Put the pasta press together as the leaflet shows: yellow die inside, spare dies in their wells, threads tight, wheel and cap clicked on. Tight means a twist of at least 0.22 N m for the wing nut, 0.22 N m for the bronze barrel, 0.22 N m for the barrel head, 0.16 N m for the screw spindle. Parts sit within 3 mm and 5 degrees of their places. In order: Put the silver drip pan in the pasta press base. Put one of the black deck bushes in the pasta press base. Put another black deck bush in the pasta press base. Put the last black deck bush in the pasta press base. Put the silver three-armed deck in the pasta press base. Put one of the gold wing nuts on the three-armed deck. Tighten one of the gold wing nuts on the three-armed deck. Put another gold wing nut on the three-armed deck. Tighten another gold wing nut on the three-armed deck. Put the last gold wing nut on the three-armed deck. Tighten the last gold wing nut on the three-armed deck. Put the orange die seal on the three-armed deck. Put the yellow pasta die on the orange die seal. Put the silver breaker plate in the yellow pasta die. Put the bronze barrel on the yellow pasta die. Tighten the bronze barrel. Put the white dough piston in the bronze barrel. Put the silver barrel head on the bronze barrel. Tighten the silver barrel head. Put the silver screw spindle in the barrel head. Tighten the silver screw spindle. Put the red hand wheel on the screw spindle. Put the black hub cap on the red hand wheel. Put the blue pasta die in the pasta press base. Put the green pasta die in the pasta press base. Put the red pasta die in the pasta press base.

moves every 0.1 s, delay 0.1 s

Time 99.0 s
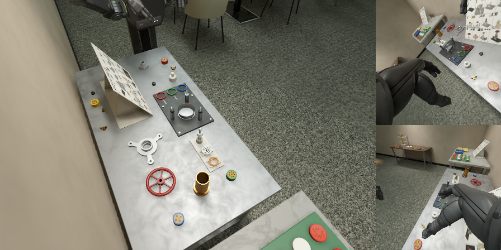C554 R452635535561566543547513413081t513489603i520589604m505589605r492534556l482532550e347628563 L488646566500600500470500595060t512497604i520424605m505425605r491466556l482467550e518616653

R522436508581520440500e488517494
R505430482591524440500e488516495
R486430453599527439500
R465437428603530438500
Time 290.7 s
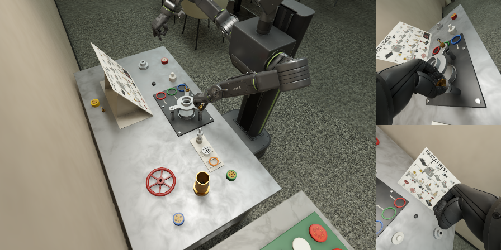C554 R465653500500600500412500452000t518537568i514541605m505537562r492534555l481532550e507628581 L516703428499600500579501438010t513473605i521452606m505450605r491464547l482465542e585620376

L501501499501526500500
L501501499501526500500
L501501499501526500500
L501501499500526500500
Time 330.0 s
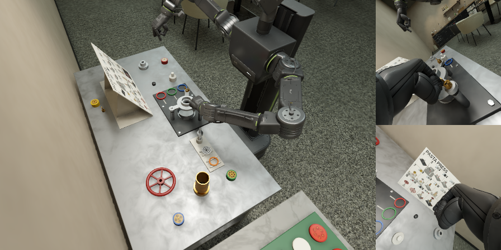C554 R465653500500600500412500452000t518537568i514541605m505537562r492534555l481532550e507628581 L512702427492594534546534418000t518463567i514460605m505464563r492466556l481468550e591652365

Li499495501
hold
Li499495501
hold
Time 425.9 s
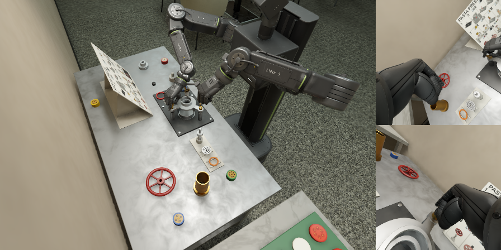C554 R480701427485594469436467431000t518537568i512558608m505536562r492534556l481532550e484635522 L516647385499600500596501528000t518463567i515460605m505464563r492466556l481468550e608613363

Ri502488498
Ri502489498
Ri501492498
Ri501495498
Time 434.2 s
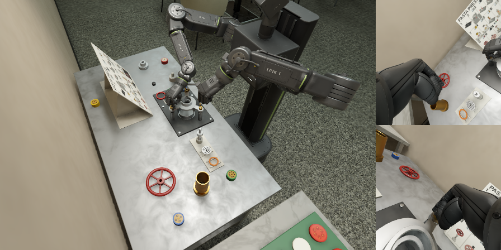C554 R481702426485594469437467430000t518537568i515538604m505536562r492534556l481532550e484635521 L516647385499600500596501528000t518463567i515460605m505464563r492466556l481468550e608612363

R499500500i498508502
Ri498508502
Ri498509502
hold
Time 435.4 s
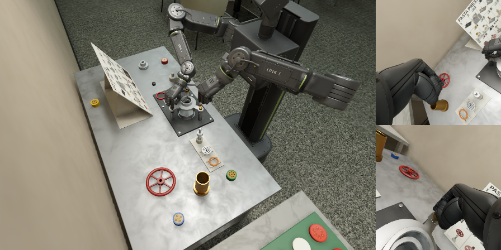C554 R481702426485594469437467430000t518537568i514542605m505536562r492534556l481532550e484635521 L516647385499600500596501528000t518463567i515460605m505464563r492466556l481468550e608612363

R495499501
R495499501
R495500502i499506502
R495500503
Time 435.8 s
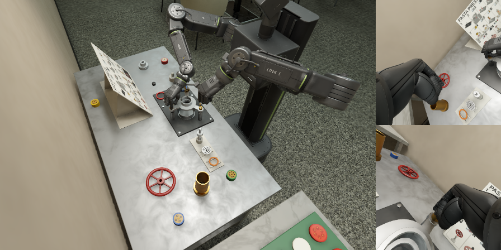C554 R479702426485594469437467430000t518537568i514542605m505536562r492534556l481532550e484635522 L516647385499600500596501528000t518463567i515460605m505464563r492466556l481468550e608612363

R494500505i499504501
R494500505i499502500
R494500506i500501500
R495500507
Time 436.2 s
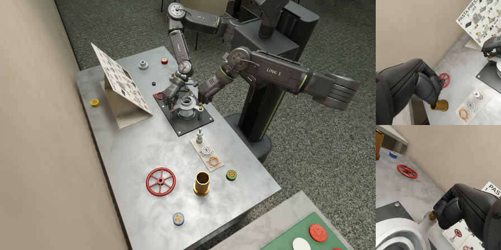C554 R478702427485594469437467430000t518537568i514544605m505536562r492534556l481532550e484635523 L516647385499600500596501528000t518463567i515460605m505464563r492466556l481468550e608612363

R496500507i500501501
R497499508i499500500
R497499507
R498500508i500498500
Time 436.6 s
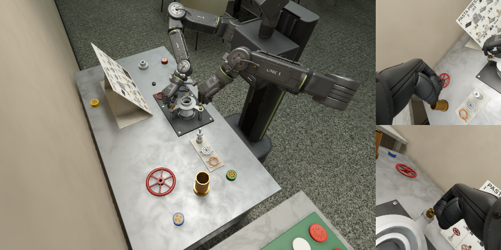C554 R476702429485594469437467430000t518537568i514545606m505536562r492534556l481532550e484636525 L516647385499600500596501528000t518463567i515460605m505464563r492466556l481468550e608612363

R498500507
R499500507i500497499
R501500507
R502500506i500497499
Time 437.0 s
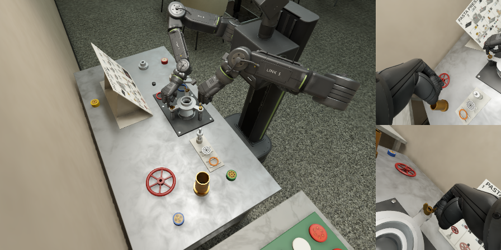C554 R476702430485594469437467430000t518537568i514543605m505536562r492534556l481532550e484636527 L516647385499600500596501528000t518463567i515460605m505464563r492466556l481468550e608612363

R502500505
R502499504
hold
hold
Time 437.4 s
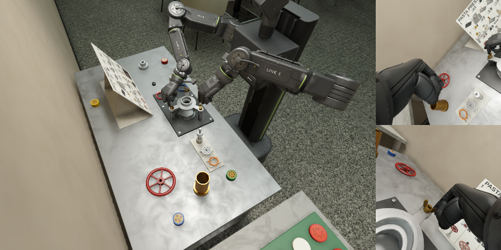C554 R476702431485594469437467430000t518537568i514542605m505536562r492534556l481532550e484636528 L516647385499600500596501528000t518463567i515460605m505464563r492466556l481468550e608612363

R501500502i500498499
hold
hold
R502500503i500498500e501498500
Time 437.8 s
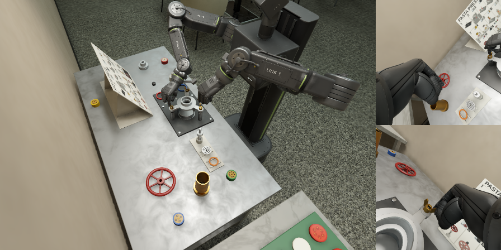C554 R476702431485594469437467430000t518537568i514540605m505536562r492534556l481532550e484636528 L516647385499600500596501528000t518463567i515460605m505464563r492466556l481468550e608612363

R504500504e501498500
R505500504i500499500
R505499503i500498499
R506499502i500497499
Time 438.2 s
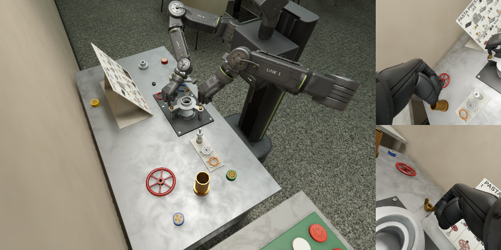C554 R477702432485594469436467430000t518537568i514543605m505536562r492534556l481532550e485635529 L516647385499600500596501528000t518463567i515460605m505464563r492466556l481468550e608613363

R507500501i500496499
R507500501
R507500500i500497499
R507499498
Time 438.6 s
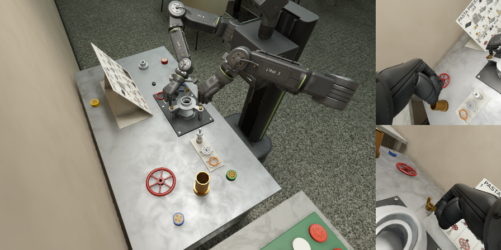C554 R478702433485594469436467430000t518537568i514543605m505536562r492534556l481532550e485635529 L516647386499600500596501528000t518463567i515460605m505464563r492466556l481468550e608613363

R508499497i501495498
R509500495i501495498
R510500494i501495498
R502499499500500500500i501494498
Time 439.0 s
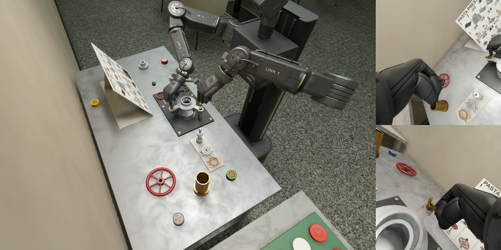C554 R478702433484594469436466431000t518537568i514542605m505536562r492534556l481532550e485635528 L516647386499600500596501528000t518463567i515460605m505464563r492466556l481468550e608613363

hold
Ri501493498
Ri501494498
Ri501494498
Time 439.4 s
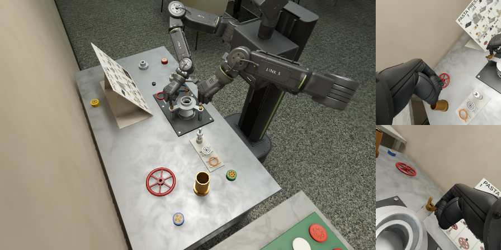C554 R478702433484594469436467431000t518537568i514541605m505536562r492534556l481532550e485636528 L516647386499600500596501528000t518463567i515460605m505464563r492466556l481468550e609613363

hold
hold
R504499500
R505499500
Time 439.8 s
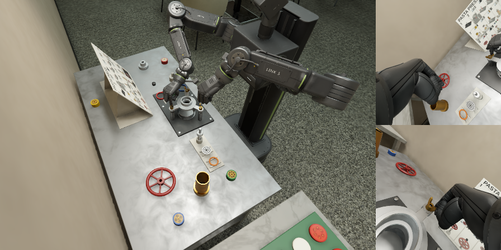C554 R478702433484594469436467431000t518537568i514540604m505536562r492534556l481532550e485636528 L516647386499600500596501528000t518463567i515460605m505464563r492466556l481468550e609613363

hold
R505499500
hold
hold
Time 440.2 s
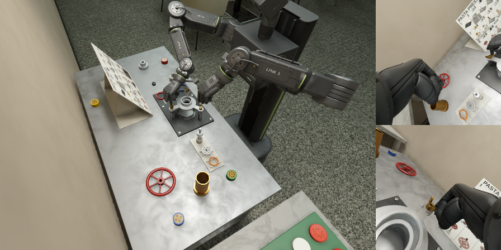C554 R478702433484594469436466431000t518537568i514540604m505536562r492534556l481532550e485636529 L516647386499600500596501528000t518463567i515460605m505464563r492466556l481468550e608613363

hold
Ri501497499
hold
Ri500498499
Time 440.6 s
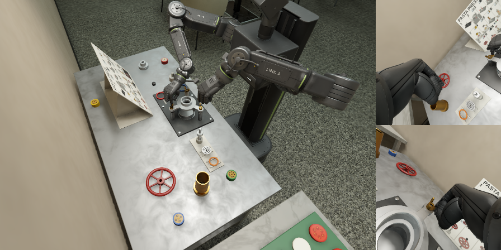C554 R479702433484594469436467431000t518537568i515539604m505536562r492534556l481532550e485636529 L516647386499600500596501528000t518463567i515460605m505464563r492466556l481468550e608613363

hold
hold
R503499499i500498499
R504499499i500501500
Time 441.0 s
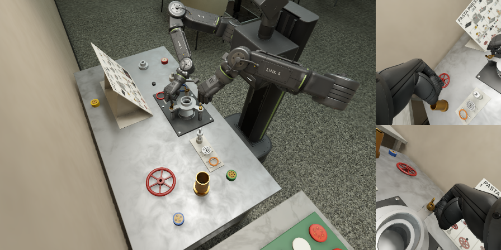C554 R479702433484594469436467431000t518537568i515537604m505536562r492534556l481532550e485636529 L516647386499600500596501528000t518463567i515460605m505464563r492466556l481468550e608613363

hold
hold
Ri499502501
hold
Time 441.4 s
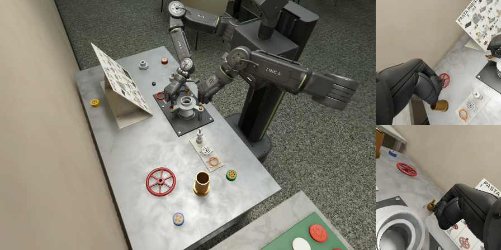C554 R479702433484594469436467431000t518537568i515537604m505536562r492534556l481532550e485636528 L516647386499600500596501528000t518463567i515460605m505464563r492466556l481468550e608613363

Ri499503501
Ri500502500
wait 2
R503499498
Ri499503501
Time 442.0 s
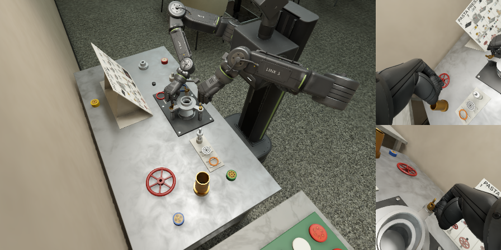C554 R479702433484594469436467431000t518537568i515537604m505536562r492534556l481532550e485636528 L516647386499600500596501528000t518463567i515460605m505464563r492466556l481468550e608613363

R504499498
Ri499504501
hold
Ri499504501
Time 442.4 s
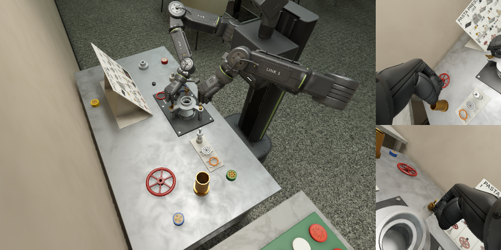C554 R480702433484594469436467431000t518537568i515538604m505536562r492534556l481532550e485636528 L516647386499600500596501528000t518463567i515460605m505464563r492466556l481468550e608613363

Ri499507502
hold
Ri498508502
Ri499506501
hold
Ri499506501
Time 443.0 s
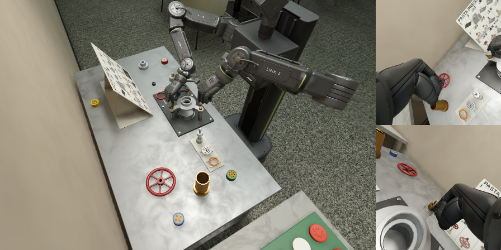C554 R480702433484594469436467431000t518537568i515538604m505536562r492534556l481532550e485636528 L516647386499600500596501528000t518463567i515460605m505464563r492466556l481468550e608613363

Ri499507502
R503499498
hold
Ri499508502
hold
Ri498509502
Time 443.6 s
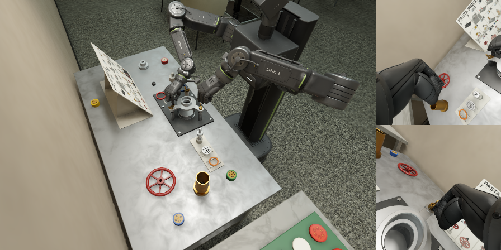C554 R480702433484594469436467431000t518537568i515538604m505536562r492534556l481532550e485636528 L516647386499600500596501528000t518463567i515460605m505464563r492466556l481468550e608613363

hold
Ri498510502
Ri498510502
Ri498510502
Ri498511502
Ri498511502
Ri498512502
R502499497i498512502
R502499496i498513502
Ri498513503
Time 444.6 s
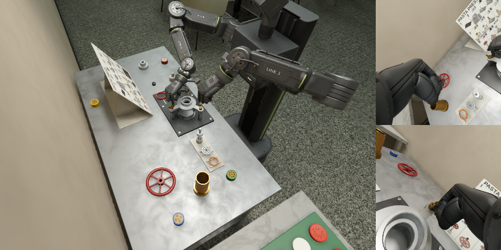C554 R480702433485594469436467431000t518537568i515539604m505536562r492534556l481532550e485636528 L516647386499600500596501528000t518463567i515460605m505464563r492466556l481468550e608613363

Ri498514503
hold
Ri497515503
hold
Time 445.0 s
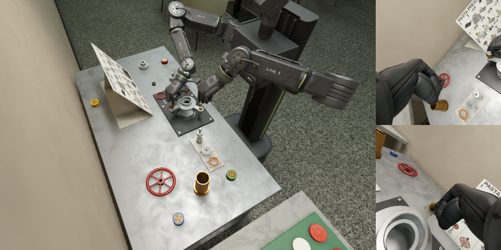C554 R481702432485594469436467431000t518537568i515539604m505536562r492534556l481532550e484636528 L516647386499600500596501528000t518463567i515460605m505464563r492466556l481468550e608613363

hold
R502500498
R503499499
hold
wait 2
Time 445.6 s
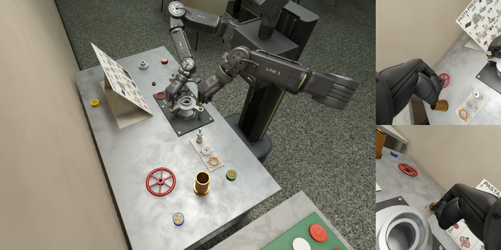C554 R481702433485594469436467431000t518537568i514541605m505536562r492534556l481532550e484636528 L516647386499600500596501528000t518463567i515460605m505464563r492466556l481468550e608613363

hold
R502499495i498513502
R502499494499499500500i498513502
R503499492i498513502
R504499492
R505498492500499500500
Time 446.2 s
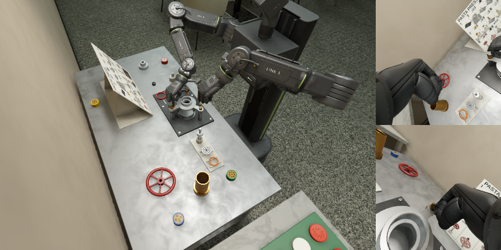C554 R481702432485594469436467431000t518537568i514540605m505536562r492534556l481532550e484636527 L516647386499600500596501528000t518463567i515460605m505464563r492466556l481468550e608613363

R505498492
R504499492
R504499491
R504499490
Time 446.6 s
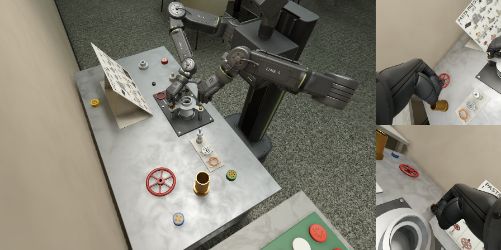C554 R482701431485594469436467430000t518537568i515539604m505536562r492534556l481532550e484636526 L516647386499600500596501528000t518463567i515460605m505464563r492466556l481468550e608613363

R502499499500500500500
hold
hold
hold
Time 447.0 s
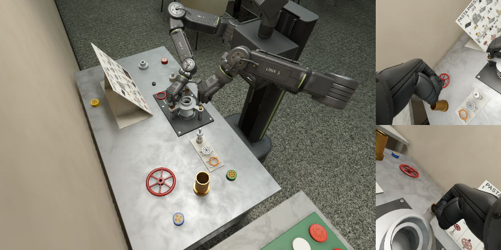C554 R482701431485594469436467430000t518537568i514540605m505536562r492534556l481532550e484636526 L516647386499600500596501528000t518463567i515460605m505464563r492466556l481468550e608613363

Ri498514502
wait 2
R501499498499499501500i498513502
Ri498513502
Ri498513502
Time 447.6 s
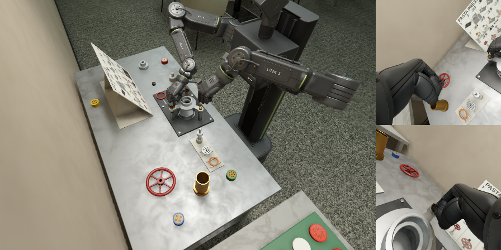C554 R482701431485594469436467430000t518537568i514541605m505536562r492534556l481532550e484636526 L516647386499600500596501528000t518463567i515460605m505464563r492466556l481468550e608613363

Ri498513502
R501498498500500500500i498513502
Ri498513502
Ri498513502
Ri498513502
Ri498513502
R501499497i498513502
R501499496i498513502
Ri498513502
Ri498513502
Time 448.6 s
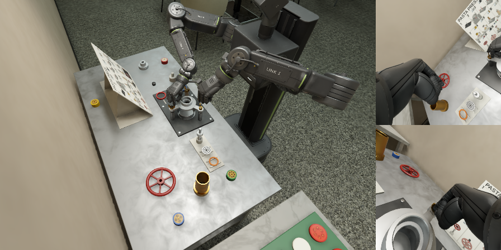C554 R483701431485594469436467430000t518537568i514541605m505536562r492534556l481532550e484636526 L516647386499600500596501528000t518463567i515460605m505464563r492466556l481468550e608613363

Ri498513502
Ri498513502
Ri498513502
hold
hold
R502499496
R502499495
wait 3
Ri498514502
Ri498514502
Ri498514502
Ri498514502
Ri498514502
Ri498514502
Ri498514502
Ri498514502
R503498494i498514502
Ri498514502
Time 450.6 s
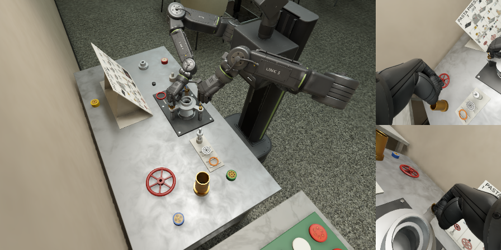C554 R482701431485594469436467431000t518537568i514540605m505536562r492534556l481532550e484636526 L516647386499600500596501528000t518463567i515460605m505464563r492466556l481468550e608613363

Ri498514502
Ri498514502
hold
hold
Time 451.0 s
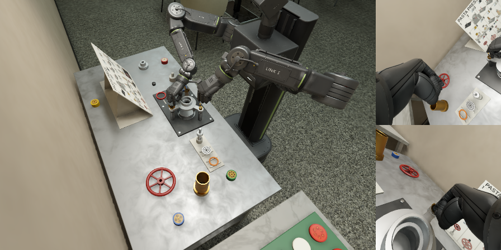C554 R482701431485594469436467431000t518537568i514540605m505536562r492534556l481532550e484636526 L516647386499600500596501528000t518463567i515460605m505464563r492466556l481468550e608613363

hold
R503499493
R503499492
hold
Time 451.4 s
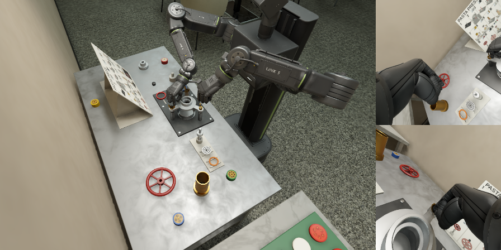C554 R482701431485594469436467431000t518537568i514540605m505536562r492534556l481532550e484636526 L516647386499600500596501528000t518463567i515460605m505464563r492466556l481468550e608613363

hold
R503499494
Ri498515503
Ri498515503
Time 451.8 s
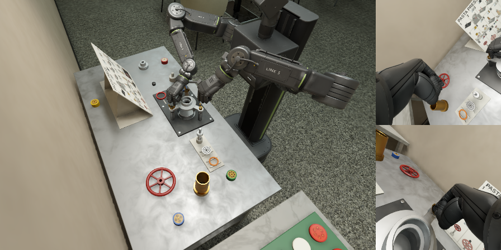C554 R483701430485594469436467431000t518537568i515539604m505536562r492534556l481532550e484636525 L516647386499600500596501528000t518463567i515460605m505464563r492466556l481468550e608613363

Ri498515503
Ri498515503
Ri498515503
Ri498515503
Ri498515503
Ri498515503
R502499493i498515503
Ri498515503
Ri498515503
Ri498515503
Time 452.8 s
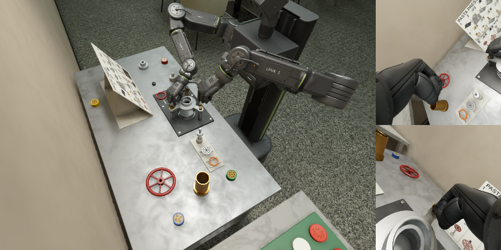C554 R483701430485594469436467431000t518537568i515538604m505536562r492534556l481532550e484636525 L516647386499600500596501528000t518463567i515460605m505464563r492466556l481468550e608613363

Ri498515503
Ri498515503
R503499494i498515503
Ri498515503
Ri498515503
Ri498515503
Ri498515503
Ri498515503
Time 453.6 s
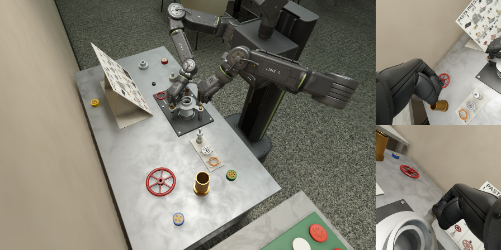C554 R483701430485594469436467431000t518537568i515538604m505536562r492534556l481532550e484636524 L516647386499600500596501528000t518463567i515460605m505464563r492466556l481468550e608613363

R502499494i498515503
R501499493i498515503
Ri498515503
Ri498515503
Ri498515503
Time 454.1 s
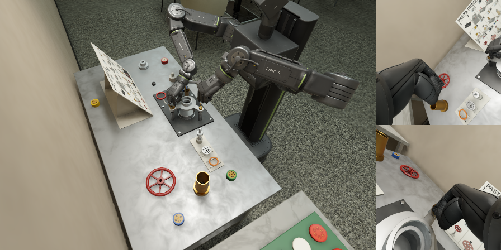C554 R482701429485594469436467430000t518537568i515536603m505536562r492534556l481532550e484636524 L516647386499600500596501528000t518463567i515460605m505464563r492466556l481468550e608613363

Ri498515503
Ri498515503
Ri498515503
Ri498515503
Ri498515503
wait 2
R502499493
hold
R501499492
hold
